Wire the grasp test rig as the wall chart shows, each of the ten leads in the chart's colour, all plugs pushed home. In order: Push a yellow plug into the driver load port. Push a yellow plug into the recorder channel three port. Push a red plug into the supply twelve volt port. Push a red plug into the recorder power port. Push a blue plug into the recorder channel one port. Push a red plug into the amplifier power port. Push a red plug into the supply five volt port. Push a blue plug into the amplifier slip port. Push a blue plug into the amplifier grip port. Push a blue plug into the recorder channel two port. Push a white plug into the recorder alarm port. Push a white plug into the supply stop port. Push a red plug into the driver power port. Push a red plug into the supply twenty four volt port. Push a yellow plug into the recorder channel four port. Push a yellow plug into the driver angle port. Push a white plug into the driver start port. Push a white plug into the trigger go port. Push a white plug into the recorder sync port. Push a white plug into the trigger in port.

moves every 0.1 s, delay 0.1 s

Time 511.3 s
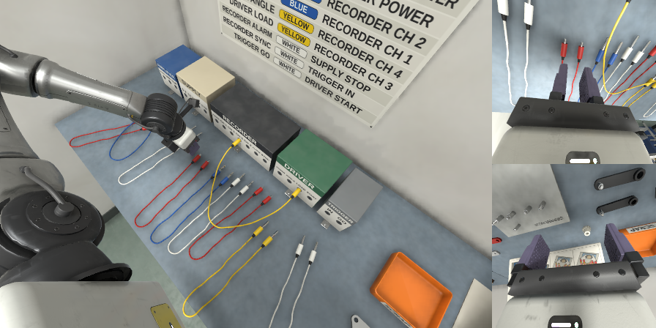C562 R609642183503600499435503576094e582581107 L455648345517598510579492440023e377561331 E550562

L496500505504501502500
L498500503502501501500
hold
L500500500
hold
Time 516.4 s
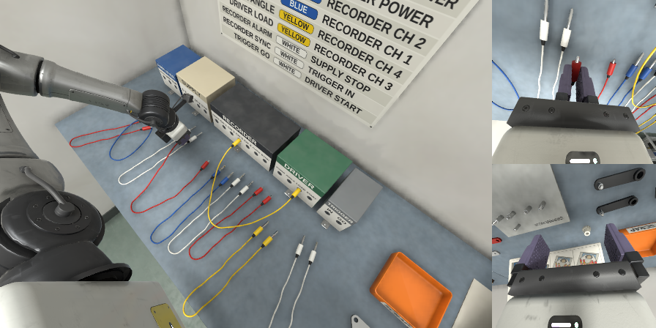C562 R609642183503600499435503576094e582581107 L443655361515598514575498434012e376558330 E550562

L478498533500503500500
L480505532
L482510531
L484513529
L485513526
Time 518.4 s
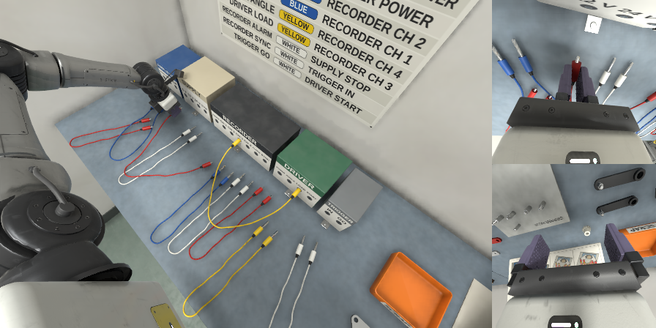C562 R609642183503600499435503576094e582581107 L431662393515598513573498431012e381569335 E550562

L506500506
L508500508
L510500510
L510500510
L509500509
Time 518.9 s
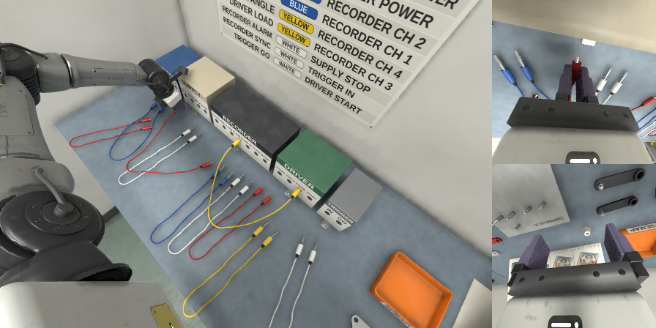C562 R609642183503600499435503576094e582581107 L435662398515598513573498431012e384574337 E550562

L507499507
L506499506
L505500505
L504500504
L504500504
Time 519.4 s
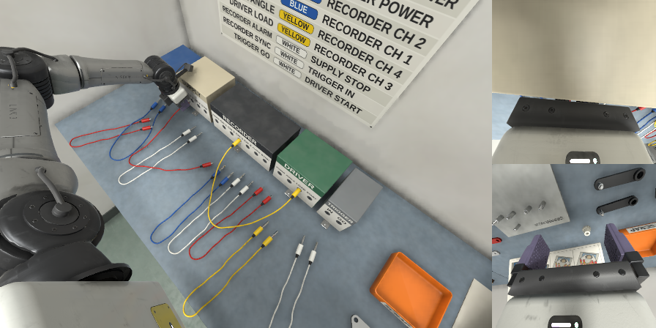C562 R609642183503600499435503576094e582581107 L439662401515598513573498431012e386577338 E550562

L503500503
L503500502
L502500502
L502500503
L503500503
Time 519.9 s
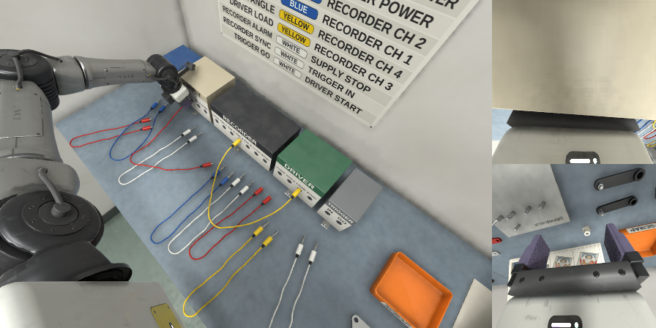C562 R609642183503600499435503576094e582581107 L440662402515598513572498431012e388578339 E550562

L503500503
hold
L502501502501500500500
hold
hold
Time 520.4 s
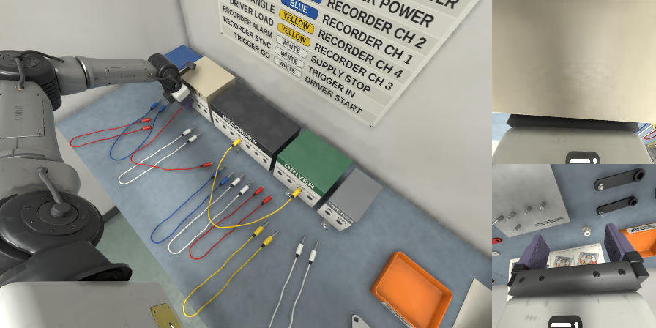C562 R611639178503600499435503576094e584577102 L442658397515598513572498431012e389576333 E550562

L503500503500500500500
L504500504e505500503
L505500505
L506500506
L506500506
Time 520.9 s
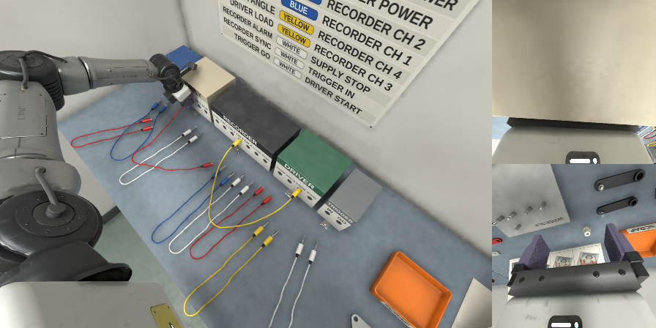C562 R611640178503600498435503576094e584578102 L442659398514598513572498431012e391576334 E550562

L506500506
hold
hold
hold
L503500503
L502500502
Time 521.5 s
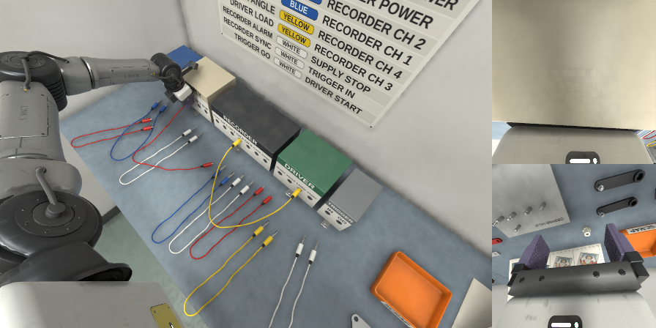C562 R611640178503600498435503576094e584578102 L443659398514598513572498431012e391577335 E550562

L501500501
L500500499
hold
L500500499
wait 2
L500500499500500500515
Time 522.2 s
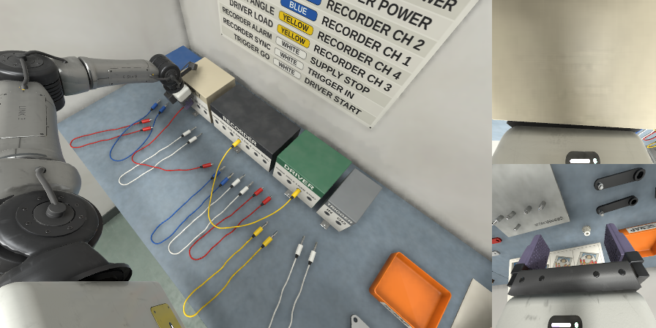C562 R609643183503600499435503576094e582581107 L441662403515598513573499431012e389580339 E550562

L499500499500500500510
hold
hold
hold
hold
L500498499
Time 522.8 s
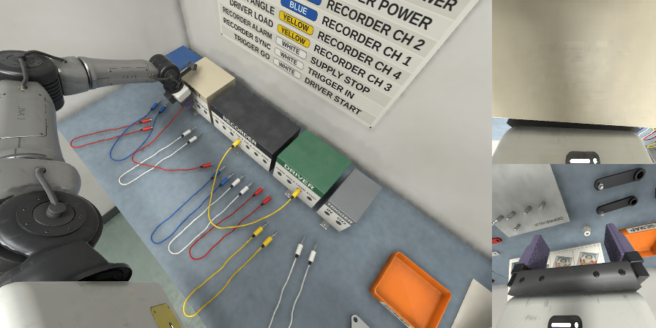C562 R609643183503600499435503576094e582581107 L441662403515598513572499431022e389579339 E550562

L499495498
L497491497
L496488496
L494488495
L493489494
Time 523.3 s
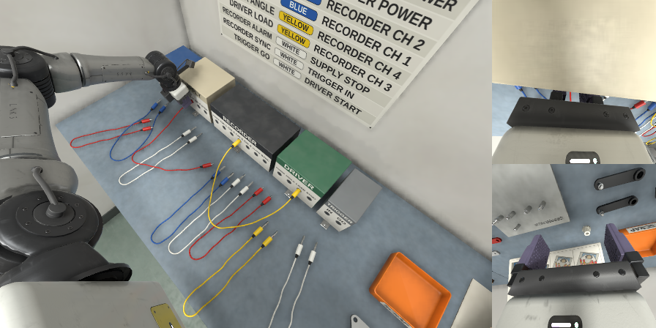C562 R609643183503600499435503576094e582581107 L439657401515598514572499431022e386575338 E550562

L491490490500500500504
L487492486
L484494483499500500503
L483495480
L489496478500502500500
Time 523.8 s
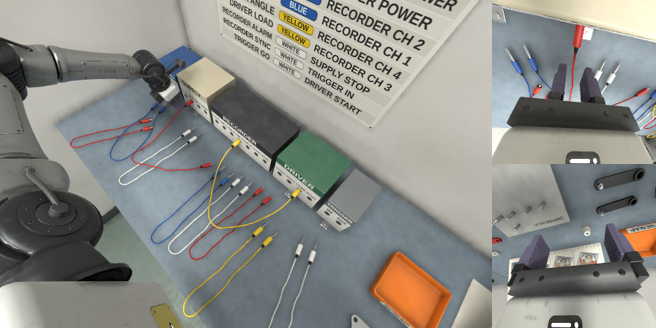C562 R609643183503600499435503576094e582581107 L432653393515598513572498431026e379566333 E550562

L498499475500505500500
L509502471500507500500
L518505467500509500500
L523507466499510500500
L525508466499510500500
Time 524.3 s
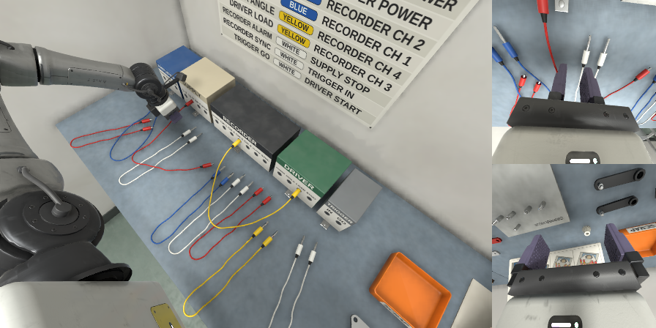C562 R609643183503600499435503576094e582581107 L438655377516598511562498422025e377561331 E550562

L526507466500510500500
L524507465500510500500
L523507465500510500500
L523507466499510500500
L522507467499510500500
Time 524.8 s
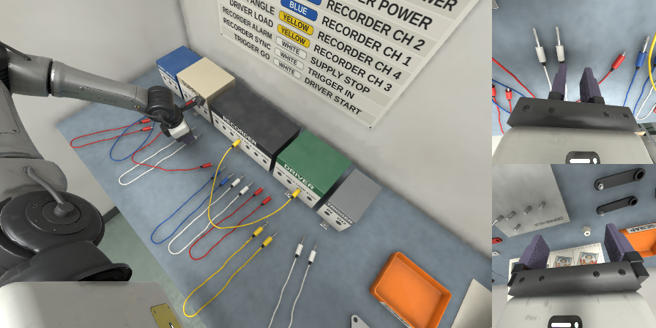C562 R609643183503600499435503576094e582581107 L451658358518598508546499411025e379566333 E550562

L522508468500509500500
L520507471500508500500
L517506476500508500500
L512506483500506500500
L507507490499504500500
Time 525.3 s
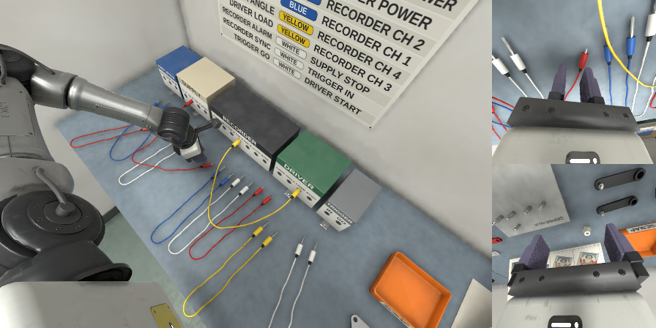C562 R609643183503600499435503576094e582581107 L462662344519598505532499405025e383574336 E550562

L504507494
L502507497
L501508498
L500509498
L500509498
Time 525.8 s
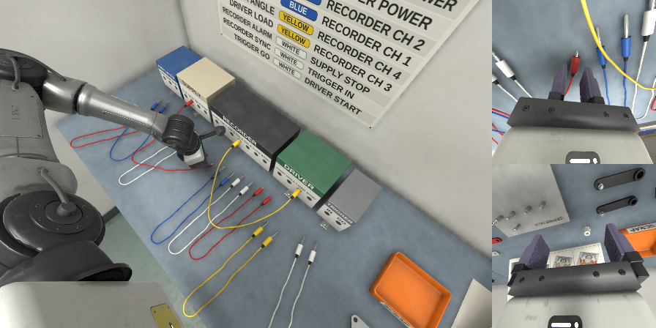C562 R609643183503600499435503576094e582581107 L463667342519598504530498405025e385577337 E550562

L499509499
L500509500
L500510500
L500510500
L500508500
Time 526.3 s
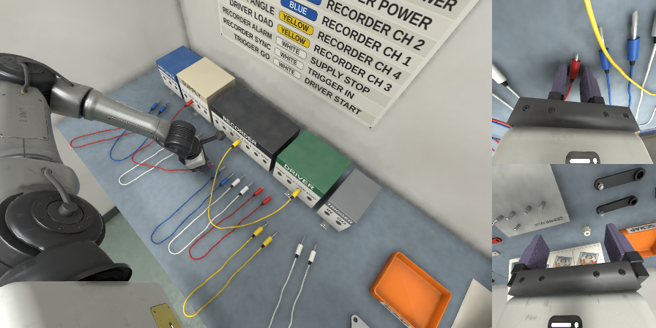C562 R609643183503600499435503576094e582581107 L463672342519598504530498405025e386581337 E550562

L500505500
hold
L500501499
hold
hold
L500500500500500500475
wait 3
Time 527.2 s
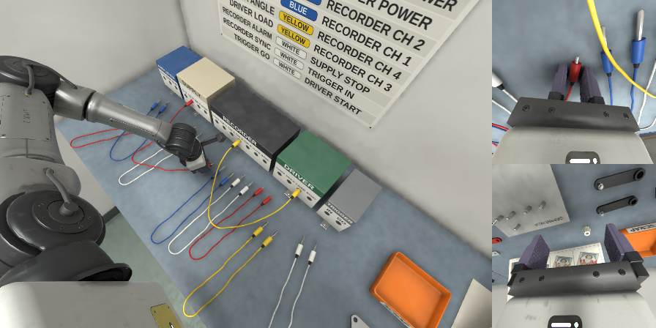C562 R609643183503600499435503576094e582581107 L463673341519598504530498405024e386582337 E550562

hold
hold
hold
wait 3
L500496500
L500492500
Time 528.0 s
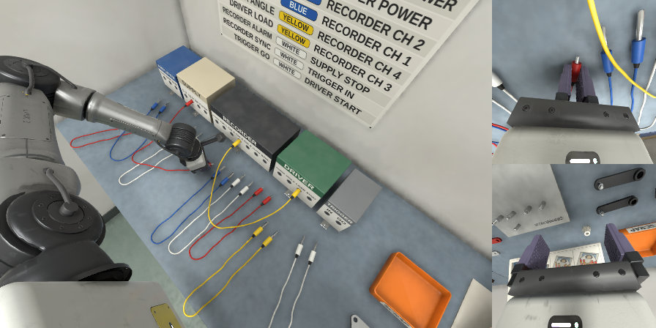C562 R609643183503600499435503576094e582581107 L463673341519598504530498405012e386581337 E550562

L500487500
L500484500
L500483500
L500483500
L500485501
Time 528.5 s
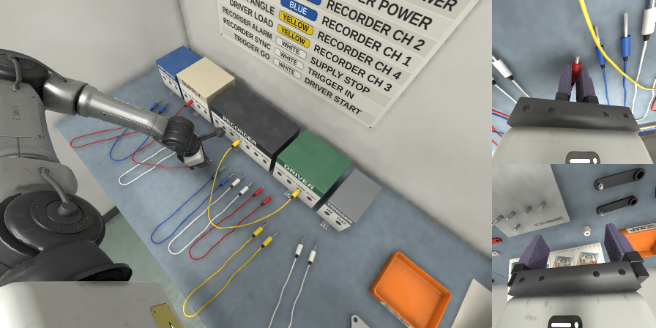C562 R609643183503600499435503576094e582581107 L463664341519598504530498405012e384576337 E550562

L499487501
L499489504500497500500
L498491506500493499500
L497494508500489500500
L496496510500487500500
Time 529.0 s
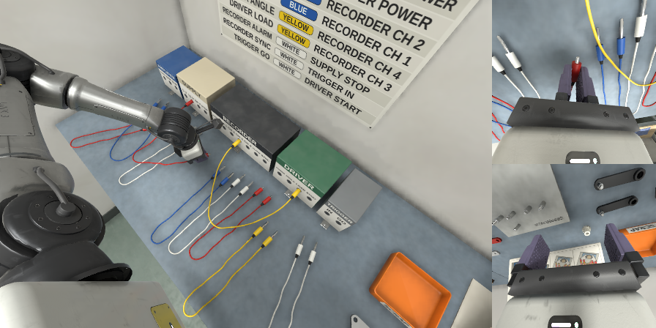C562 R609643183503600499435503576094e582581107 L462659344519598506540498408012e382572336 E550562

L495497512500485500500
L494497513501485500500
L494497513501485500500
L495497513500485500500
L494499515500486500500
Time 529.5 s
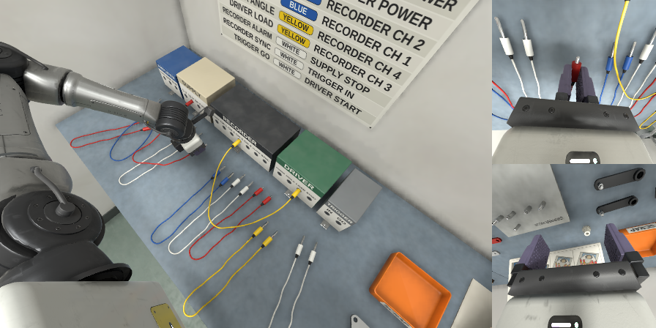C562 R609643183503600499435503576094e582581107 L458657351516598511564498423012e382570335 E550562

L492503517500488500500
L490508519500493500500
L489511520
L493511518
L496508514
